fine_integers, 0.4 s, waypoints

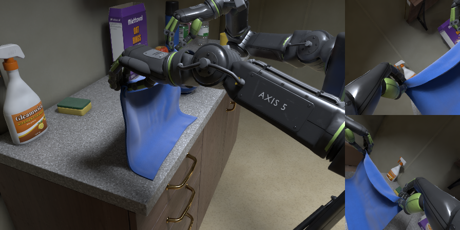R 410 -390 233, 37 -7 -92, 91 -18 38, 0, tips 16 45 121, 21 60 125, 4 58 124, -12 55 122, -27 57 109. L 597 -195 222, 36 -52 -77, -45 63 -63, 1, tips 16 -44 122, 20 -60 125, 4 -58 125, -12 -54 122, -28 -56 109. Camera 709 340 453, -32 -81 -49, -93 36 0
41028,-38994,23327,21789,17907,3589,0,1628,4456,12128,2134,6024,12490,377,5836,12392,-1233,5546,12174,-2715,5736,10909,59734,-19539,22161,-8410,26569,-9508,59,1596,-4359,12186,2041,-5991,12535,424,-5845,12482,-1235,-5438,12167,-2806,-5625,10915

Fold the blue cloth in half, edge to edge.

45036,-43356,18825,21783,17848,3499,0,1725,5543,11629,2061,5018,12146,405,5591,12276,-1234,5588,12177,-2705,5735,10910,63785,-23843,17581,-8420,26526,-9537,0,1714,-5612,11691,2055,-4889,12165,445,-5357,12266,-1237,-5433,12168,-2800,-5622,10917
